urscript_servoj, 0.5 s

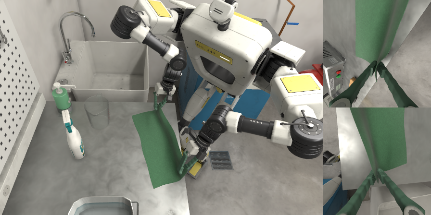R joints 138 4 -114 136 -74 -6 160, 383 -126 47, 20 -13 -97, 84 -50 24, 2. L joints 126 38 -110 122 -63 -32 51, 584 205 40, 49 -10 -86, -75 45 -48, 2. Torso joints 429. Camera 1050 402 969, -54 -41 -73, -66 74 8
servoj([2.4129, 0.0646, -1.9819, 2.3720, -1.2942, -0.1081, 2.7845]) # right
rq_move(252) # right
servoj([2.1958, 0.6574, -1.9162, 2.1237, -1.0984, -0.5621, 0.8852]) # left
rq_move(252) # left
set_torso([0.429])

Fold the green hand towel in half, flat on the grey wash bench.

servoj([2.4102, 0.3600, -1.9763, 2.1012, -1.2159, 0.1639, 2.2294]) # right
rq_move(255) # right
servoj([2.2407, 0.4334, -1.8728, 1.7361, -1.2319, -0.2196, 0.7842]) # left
rq_move(255) # left
